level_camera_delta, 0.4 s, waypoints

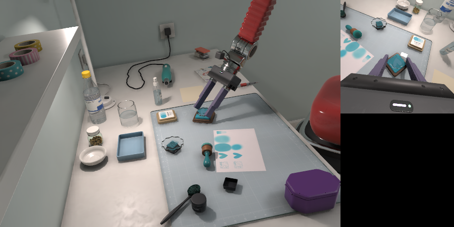R 58 557 954, -62 72 -31, -45 0 89, 65. Camera 598, -6 50 86, 99 12 0

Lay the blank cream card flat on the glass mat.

R499457506500500500540
